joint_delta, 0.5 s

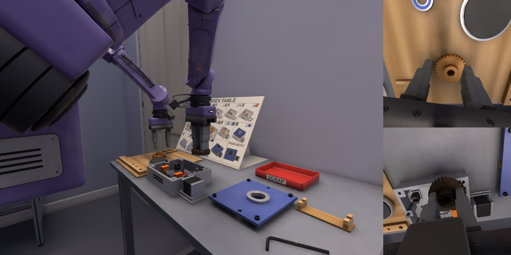R joints 138 10 42 101 -22 -67 74, 466 -51 115, -1 0 -100, -2 -100 0, 28. L joints 145 18 15 110 -22 -50 121, 477 221 65, 0 0 -100, -98 21 0, 45. Torso joints 673. Base. Camera 85 -498 253, 61 78 -14, 79 -62 -2

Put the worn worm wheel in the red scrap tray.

R381553456298490425357473 L522525474521487498484500 T499 B500500500
